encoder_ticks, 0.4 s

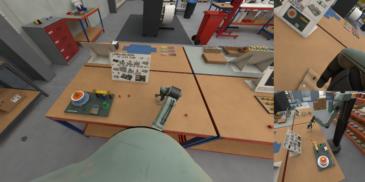R joints 24 15 115 15 -96 -20, 593 -152 86, 0 0 -100, 100 3 0, 18, tips 20 30 149, 20 82 150, 8 52 90, -13 49 80. Torso joints 656. Base. Head 7 52. Camera 105 9 769, 61 8 -79, 12 -99 0
2323,2219,3354,2223,960,1824,18,20,30,149,20,82,150,8,52,90,-13,49,80,656,0,0,2048,2129,2639

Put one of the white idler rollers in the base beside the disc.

2323,2205,3338,2223,989,1816,12,20,36,149,21,77,150,8,52,90,-13,49,80,656,0,0,2048,2129,2639
